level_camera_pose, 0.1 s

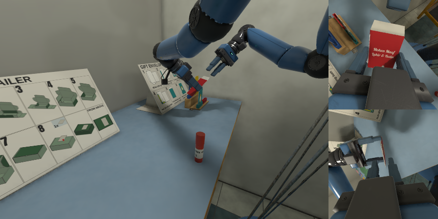R 223 83 726, -68 72 -14, 70 70 15, 26. L 144 151 712, 70 70 15, 21 0 -98, 69. Base. Camera 321, -1 35 94, 100 2 0
R556521432432572486570570515026 L536538428570570515521500402069 B500500500

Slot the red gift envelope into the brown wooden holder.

R555522431 L536538428570570515521500402063
